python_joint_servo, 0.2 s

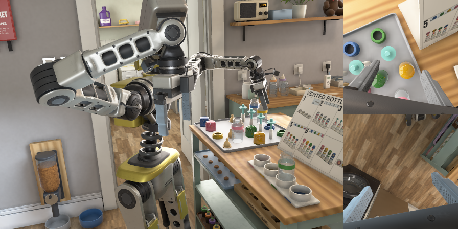R joints -3 112 34 113 -57 108 -145, 304 -353 367, 0 0 -100, 0 100 0, 110. L joints 72 107 -70 117 -92 75 18, 331 500 193, 28 10 -96, 13 -99 -6, 76. Torso joints 486. Base. Camera 647 -977 598, -47 83 -28, 88 48 -6
right.servo_j([-0.052, 1.946, 0.599, 1.965, -0.990, 1.879, -2.530])
right.gripper.move(0.110)
left.servo_j([1.258, 1.871, -1.217, 2.034, -1.614, 1.317, 0.315])
left.gripper.move(0.076)
torso.move(0.486)
base.move(0.000, 0.000, 0.000)

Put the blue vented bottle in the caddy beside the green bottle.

left.servo_j([1.244, 1.962, -1.256, 1.960, -1.616, 1.240, 0.293])
